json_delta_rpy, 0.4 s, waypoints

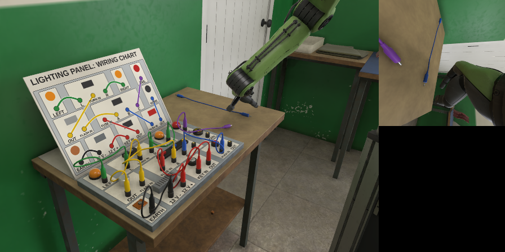R 10 -537 895, -76 -2 -65, -1 -100 3, 11, tips 16 29 124, 15 65 125, 6 44 74, -10 40 66. Camera 650 282 1332, -37 -80 -47, -91 42 1

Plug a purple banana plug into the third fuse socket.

{"arm": {"position": {"x": 93.6, "y": 11.9, "z": 0.0}, "rotation": {"roll": 0.1, "pitch": -0.1, "yaw": 13.0}, "thumb": {"thumb_x": -0.3, "thumb_y": 0.3, "thumb_z": 0.0}, "index": {"index_x": -0.6, "index_y": 0.2, "index_z": -0.3}, "middle": {"middle_x": 0.8, "middle_y": -0.6, "middle_z": -0.6}, "ring": {"ring_x": 0.0, "ring_y": 0.0, "ring_z": 0.1}}}
